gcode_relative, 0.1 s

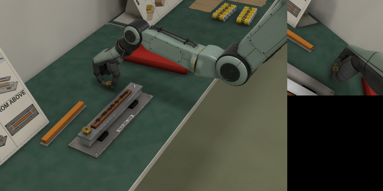R 726 177 878, 0 0 -100, 96 29 0, 9, tips 20 36 148, 21 76 150, 8 54 76, -13 51 68. Camera -263 871 1737, 60 -52 -61, -68 -74 -4

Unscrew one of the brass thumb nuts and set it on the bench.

G91 G1 X0.1 Y-0.1 Z-1.0 A-0.3 B-0.4 C0.0 S0.0
